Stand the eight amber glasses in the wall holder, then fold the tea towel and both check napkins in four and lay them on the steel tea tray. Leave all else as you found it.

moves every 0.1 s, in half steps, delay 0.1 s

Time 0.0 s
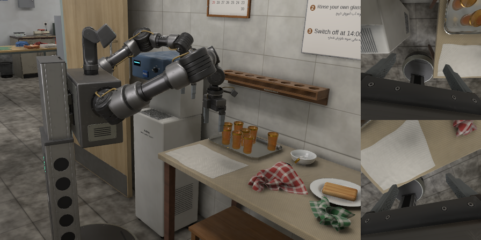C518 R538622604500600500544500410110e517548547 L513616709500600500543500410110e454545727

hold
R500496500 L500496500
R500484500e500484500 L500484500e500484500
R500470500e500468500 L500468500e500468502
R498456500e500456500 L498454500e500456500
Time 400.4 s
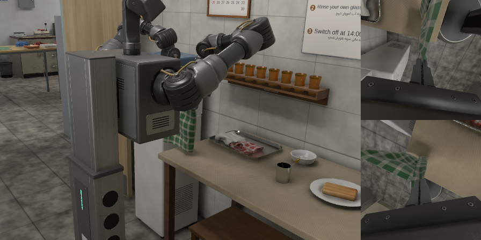C518 R519610632483597520595521478001e571524575 L491610667500600500423500437002e444520702

hold
hold
hold
hold
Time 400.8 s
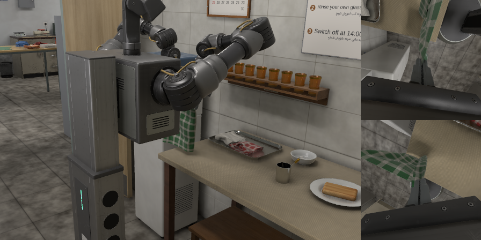C518 R519610632483597520595521478001e571524575 L491610667500600500423500437002e444520702

hold
hold
hold
hold
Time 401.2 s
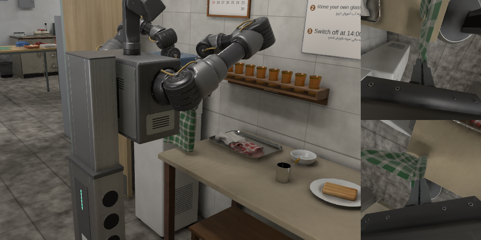C518 R519610632483597520595521478001e571524575 L491610667500600500423500437002e444520702

hold
hold
hold
R506500497504496501500 L506494497
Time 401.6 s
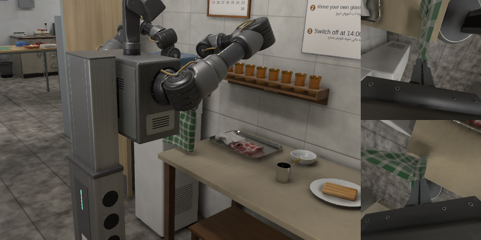C518 R519610632483597520595521478001e571524575 L491610667500600500423500437002e444520702

R513500494508492501500 L513488492
R517502490510490501500 L522482487
R520502488512488500500 L528478484
R524504489514486500500 L531476482
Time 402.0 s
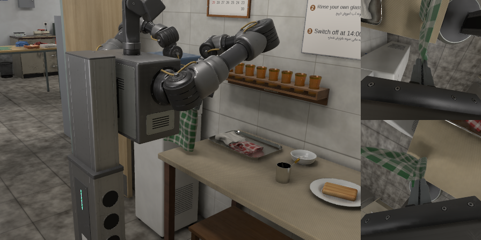C518 R522611631482595526597522486001e576526570 L495607665500600500423500437002e448518700

R526506489516482500500 L533474480
R528508488516480502500 L537472477
R530508488518480502500 L540470475
R530512490520480501500 L544472476
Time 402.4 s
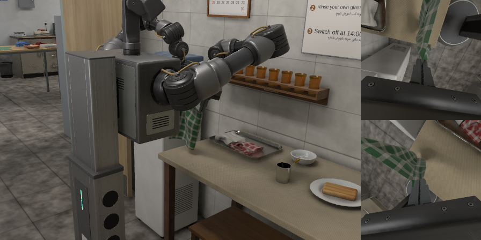C518 R528612628477591534597524502001e584531561 L502601660500600500423500437002e454514695

R530514490520480501500 L544472476
R527516492520480501500 L546474474
R529518494520478501500 L546474474e535480464
R527520495520478501500 L546476474e535480464
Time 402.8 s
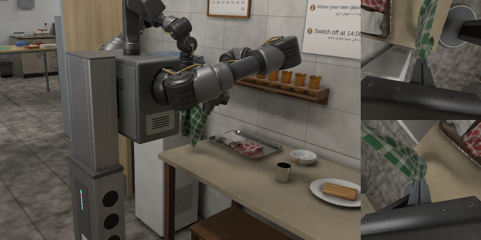C518 R534615627471586543595522520001e592540550 L512596654500600500423500437002e461511688

R527522495520480501500 L546476476500498500500e535484466
R525524497520480501500 L545480478e535490466
R522526499518480502500 L543480479
R520526499516480502500 L541482479
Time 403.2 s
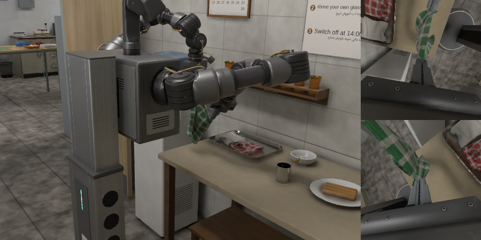C518 R539620626463578550591519537001e596550540 L521592649499600500423500436002e469508681

R520526499516482500500 L539482481
R518526500514484500500 L535486482e521484466
R514524500512486500500 L530486486e513476463
R510522499510488499500 L526486489e510480469
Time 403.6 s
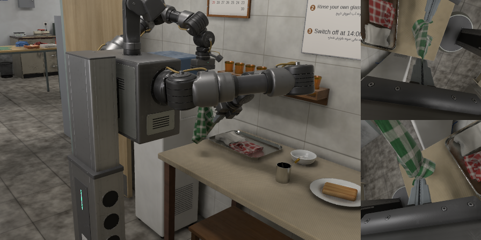C518 R543624627457572554586514550001e598558534 L529590645499600500423500436002e474506673

R508522499506492499500 L519488492
R506514501502496498500 L510494497
hold
hold
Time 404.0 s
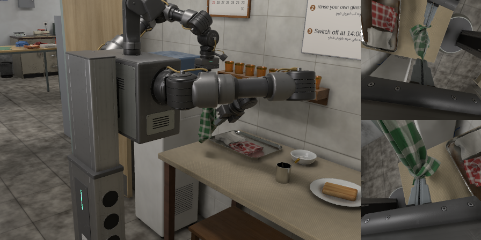C518 R544626627455570555584512553001e599561532 L532589644499600500423500436002e476505670

R498504498498500500500 L498494502
hold
hold
hold
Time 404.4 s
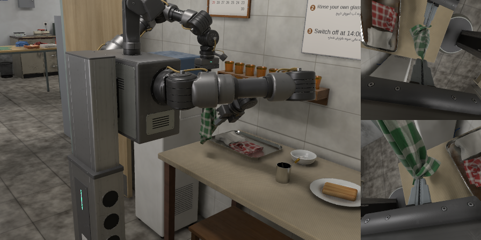C518 R544626627455570556584512554001e599561532 L532589644500600500423500436002e476505670

R500500500500500500500
hold
hold
hold
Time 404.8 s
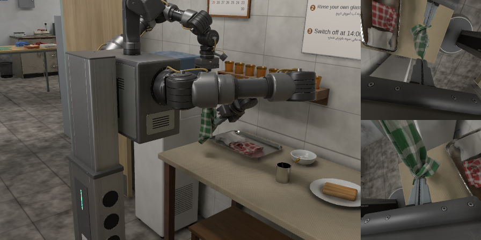C518 R544626627454569556584511554001e599562532 L531588644500600500423500436002e476505670

hold
R498504500498500500519
hold
hold
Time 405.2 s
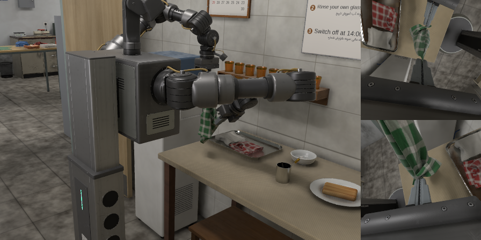C518 R544626627454569556584512554006e599562532 L531588644500600500423500436002e476505671

hold
hold
hold
hold
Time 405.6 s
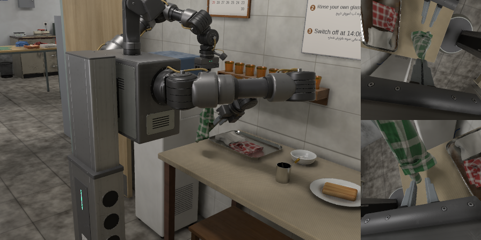C518 R544626627454569556584512554020e599562532 L531588644500600500423500436002e475504671

hold
hold
hold
hold
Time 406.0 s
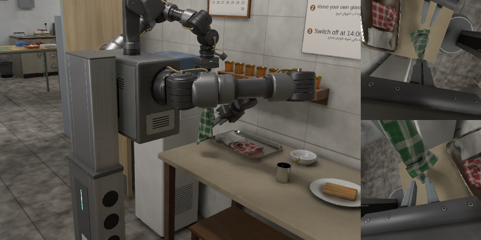C518 R544626627454569556584512554020e599562532 L531588644500600500423500436002e475504671

hold
hold
hold
hold
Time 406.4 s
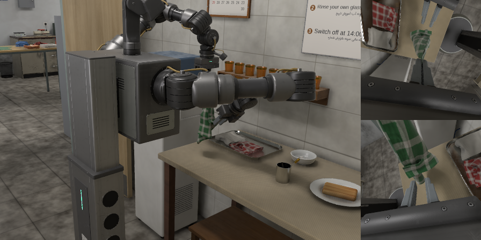C518 R544626627454569556584512554020e599562532 L531588644500600500423500436002e475504671

hold
R505498491496500497500
R512494483
R519490476
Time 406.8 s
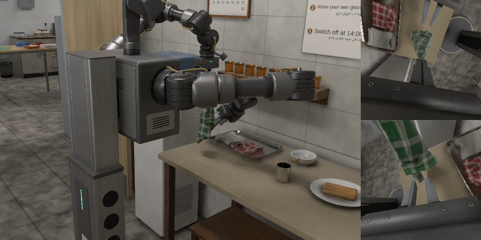C518 R545626626455571555584512553020e599560531 L531588644500600500423500436002e475504671

R522488473
R519490478509498505500
R514494486521494509500
R511500489529494512500
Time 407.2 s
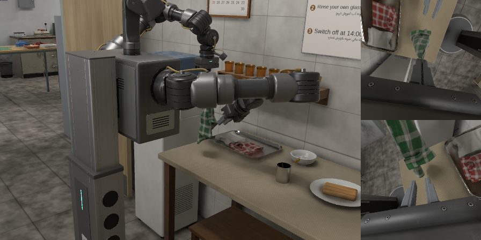C518 R549624621452565559582511556020e599563522 L531588644500600500423500436002e475504671

R511502489533494512500
R511502489531494512500
R511502489529494512500
R509502491525494509500
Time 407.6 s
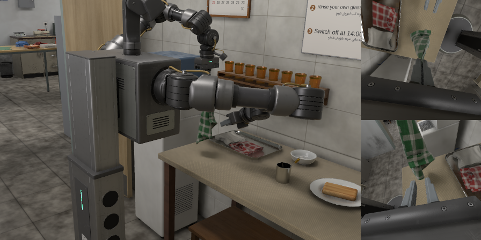C518 R551624619444547569579504561020e598573510 L531588644500600500423500436002e475504671

R507502493519496507500
R507502495515498506500e496514483
R504500497509498505500
R500500498506498503500
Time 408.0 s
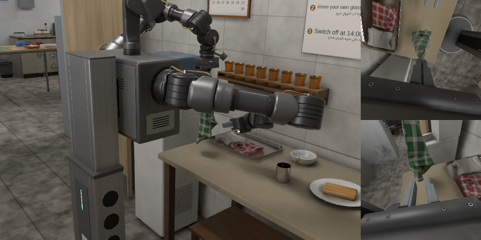C518 R553625618441537572578501563020e598576507 L531588644500600500423500436002e475504671

R500500500502500500500
R500500500
hold
hold
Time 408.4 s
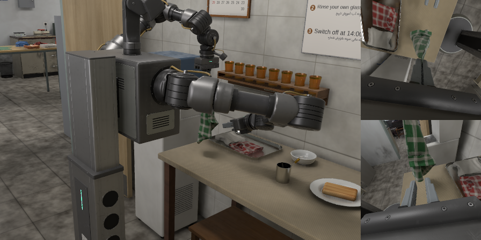C518 R553625618441536572577500563020e597577507 L531588644500600500423500436002e475504671

hold
hold
hold
hold
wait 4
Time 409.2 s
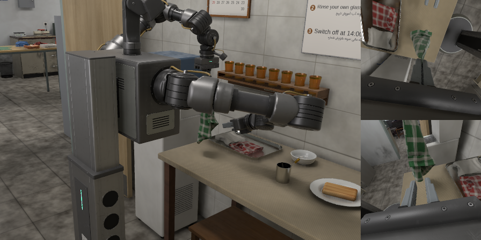C518 R553624618441536572577500563020e597577507 L531588644500600500423500436002e475504671

hold
hold
hold
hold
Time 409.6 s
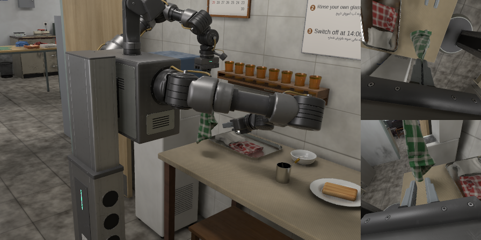C518 R553624618441536572577500563020e597577507 L531588644500600500423500436002e475504671

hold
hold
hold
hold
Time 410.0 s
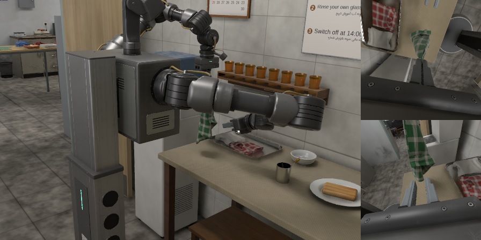C518 R553624618441536572577500563020e597577507 L531588644500600500423500436002e475504671

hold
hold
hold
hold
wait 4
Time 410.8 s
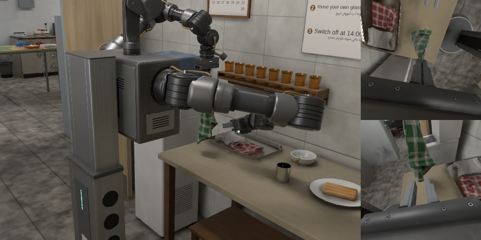C518 R553624618441536572577500563020e597577507 L531588644500600500423500436002e475504671

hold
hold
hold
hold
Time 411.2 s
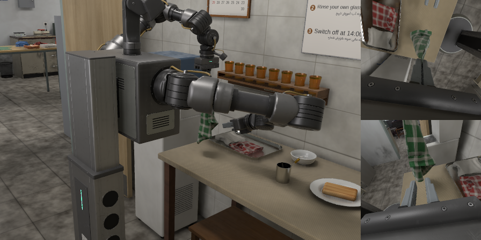C518 R553624618441536572577500563020e597577507 L531588644500600500423500436002e475504671

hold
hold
L500500500500504500500
L498500500500508500500
R500500502 L498498500500514500500
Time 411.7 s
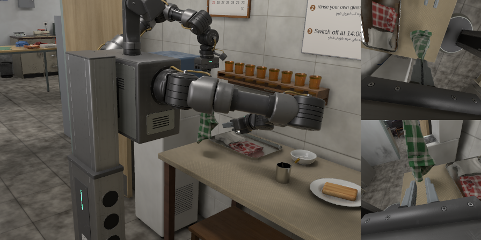C518 R553624618441536572577500563020e597577507 L531588644500600500421500438002e475504671

L498498500500518500500
R498502502 L498500500500524500500
R498502502 L498500498500528500500
L498500498500532500500
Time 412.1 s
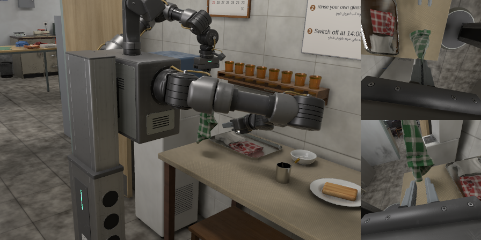C518 R553625618441536572577500563020e597577507 L531588644500600500412500452002e475504670

R500500502 L496500499500534500500
L496500499500536500500
R497502504 L496498499500536500500
L496498497500536500500
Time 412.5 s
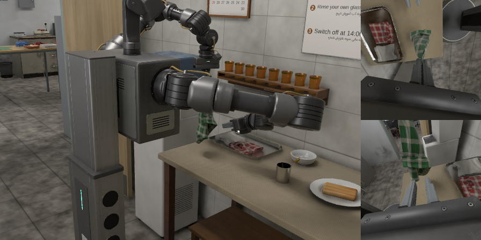C518 R552625618441536572577500563020e597577507 L530588644500600500403500476002e474503670

R499502504 L498498498500536500500e493490493
L498498500500538500500
R498502502 L496500499500536500500
R497502504 L496500497500536500500
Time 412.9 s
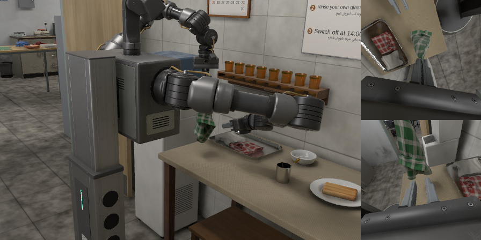C518 R552625619441536572577500563020e598578508 L530588643500600500400500502002e473501668

R497502504 L496500499500536500500
R497502504 L498498500500536500500
R497502504 L498498500500536500500
R497502504 L498498498500536500500
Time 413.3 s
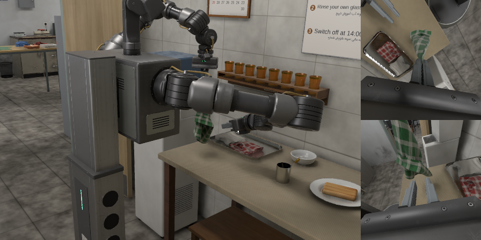C518 R552626620441536572577500563020e598578509 L529588643500600500403500525002e473500668

R499502504 L496500499500536500500e495490493
R499504504 L496500499500536500500
R497504504 L496500497498538500500
R497502504 L496500499500538500500
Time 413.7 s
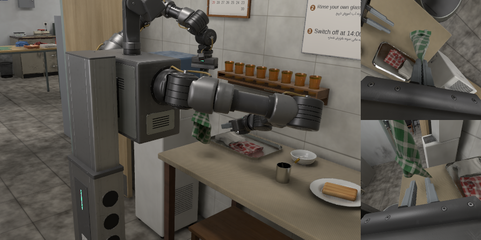C518 R552627621441536572577500563020e598578510 L529588643500600500413500549002e472499667

R497502506502500500500 L496498499500536500500
R497502506 L496498497500536500500
R497504504 L498500498500536500500
R497502506 L498500500500536500500
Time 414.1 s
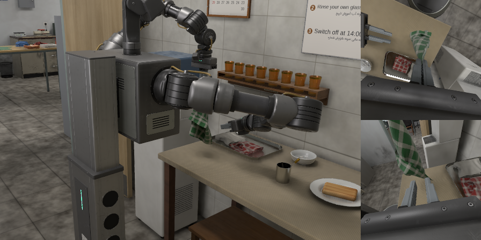C518 R551627622441535572577500563020e598579511 L528587643500600500429500570002e471498666

R497502506 L498500500500536500500e495490491
R499502506 L496500499500536500500
R499504506 L496498499500536500500
R497504506 L498498500500536500500
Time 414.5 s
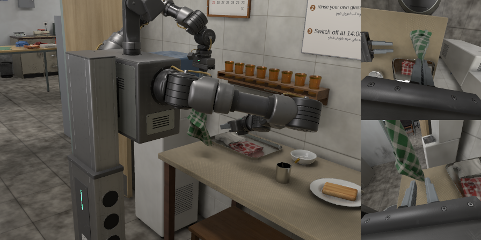C518 R551628623441535572577500563020e598580512 L528588643500600500450500586002e470496665

R497504506 L498500500500536500500
R497502506 L496502499500536500500
R497502504 L496500499500536500500
R497502504 L496498497500536500500
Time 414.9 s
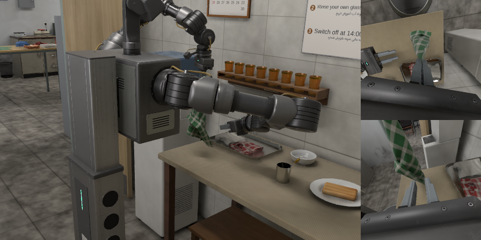C518 R551628624441535572577500563020e598581513 L527588643500600500474500597002e470495664

R497504504 L498498498500536500500
R497504506 L498500500500536500500
L498500500498536500500e495492491
R499502504 L498500500498536500500
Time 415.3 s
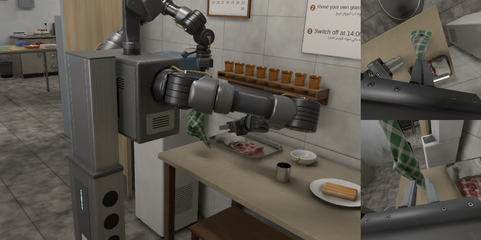C518 R550629625441535572577500563020e598581515 L527588642500600500503500600002e469494662

R497502504 L496500499500536500500
R497504504 L496500499500536500500
R499504504 L498500500500536500500
R499502504 L498500500500536500500
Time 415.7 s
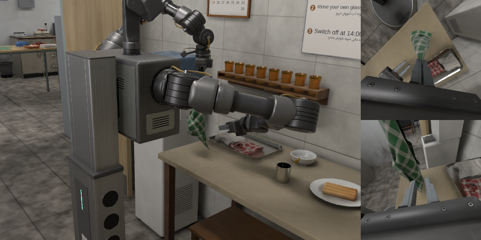C518 R550630626441535572577500563020e598582515 L526588642500600500529500596002e468492661

R497502504502498502500 L496500497500536500500
R497502504 L496500497500538500500
R499502504500500500500 L498500500500536500500
L498500500500536500500
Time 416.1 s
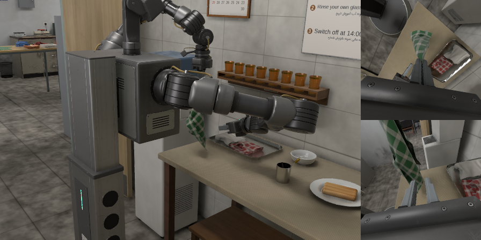C518 R550630627440534572577500564020e598583516 L526588642500600500553500585002e468492660

R498500502 L496500499500536500500
R498502502 L496500499500536500500
R497502504 L498500500500536500500
L498500500500536500500e496492487
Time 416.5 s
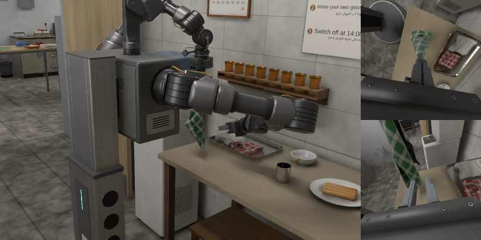C518 R549631627440534572577500564020e598583517 L525588642500600500573500568002e467491659

L498500500500536500500
R500502502 L496500497500534500500
L496500497500530500500
L498500500500526500500e499502506
